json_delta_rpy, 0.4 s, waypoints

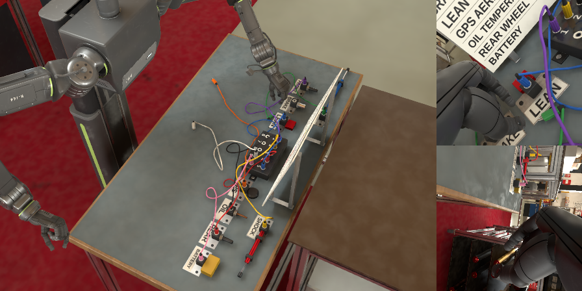R 156 -554 123, 44 -55 -71, 78 62 0, 12, tips 13 22 105, 13 57 105, 6 36 62, -8 34 56, -18 33 50. L 486 309 74, -1 -4 -100, -97 24 0, 8, tips 13 -25 105, 13 -54 105, 5 -37 62, -8 -34 55, -18 -32 50. Base. Camera 900 -897 1381, -31 55 -78, 89 46 -3

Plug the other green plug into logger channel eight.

{"right": {"position": {"x": -0.2, "y": -0.1, "z": 0.0}, "index": {"index_x": 0.1, "index_y": -0.1, "index_z": 0.0}, "middle": {"middle_x": -0.4, "middle_y": 0.2, "middle_z": -0.3}, "ring": {"ring_x": 0.0, "ring_y": -0.3, "ring_z": -0.6}, "little": {"little_x": 0.2, "little_y": 0.0, "little_z": -0.2}}, "left": {"position": {"x": -6.9, "y": -28.9, "z": -64.0}, "rotation": {"roll": 2.5, "pitch": -0.4, "yaw": -5.3}, "thumb": {"thumb_x": -0.7, "thumb_y": 0.6, "thumb_z": -0.7}, "index": {"index_x": -0.4, "index_y": -0.3, "index_z": 0.0}, "middle": {"middle_x": -0.1, "middle_y": 0.0, "middle_z": 0.0}, "ring": {"ring_x": 0.0, "ring_y": 0.0, "ring_z": -0.5}, "little": {"little_x": 0.1, "little_y": 0.1, "little_z": 0.0}}, "base": {"forward": 0.1, "left": 0.0, "turn_left": 0.0}}
